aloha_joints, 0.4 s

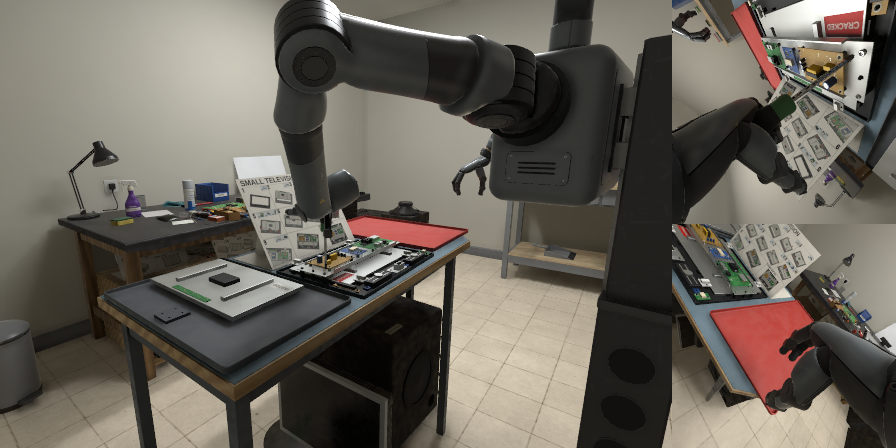R joints -43 97 15 82 -36 48 107, 447 -535 184, 0 1 -100, 86 51 0, 63, tips 16 7 123, 27 86 125, 6 86 125, -16 86 121. L joints 83 82 -121 116 -60 -31 61, 580 180 190, 96 13 -23, -8 97 22, 28, tips 16 6 124, 24 -38 69, 6 -39 65, -13 -38 59. Torso joints 738. Base. Camera -131 809 370, 67 -71 -22, -73 -69 -1
[1.452, 1.433, -2.106, 2.024, -1.055, -0.543, 1.060, 0.29, 0.016, 0.006, 0.124, 0.024, -0.038, 0.069, 0.006, -0.039, 0.065, -0.013, -0.038, 0.059, -0.750, 1.699, 0.270, 1.436, -0.635, 0.839, 1.872, 0.65, 0.016, 0.007, 0.123, 0.027, 0.086, 0.125, 0.006, 0.086, 0.125, -0.016, 0.086, 0.121, 0.738, 0.000, 0.000, 0.000]

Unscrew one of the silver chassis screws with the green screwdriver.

[1.596, 1.417, -2.111, 1.888, -1.909, -0.396, 1.890, 0.30, 0.017, 0.006, 0.124, 0.024, -0.039, 0.068, 0.006, -0.040, 0.060, -0.013, -0.038, 0.059, -0.757, 1.698, 0.286, 1.433, -0.641, 0.847, 1.878, 0.65, 0.017, 0.008, 0.123, 0.027, 0.085, 0.125, 0.006, 0.087, 0.125, -0.016, 0.086, 0.121, 0.734, 0.000, 0.000, 0.000]
